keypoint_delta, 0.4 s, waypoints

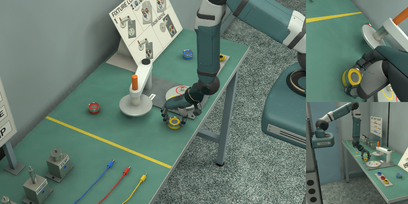R 75 1115 1149, 0 100 0, -92 0 39, 40, tips 15 19 124, 21 74 125, 4 73 125. Base. Camera 1989, 0 66 75, 100 1 0

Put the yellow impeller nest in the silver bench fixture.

R501440507486501505514501494t501518496i499488498m500494499 B500500500
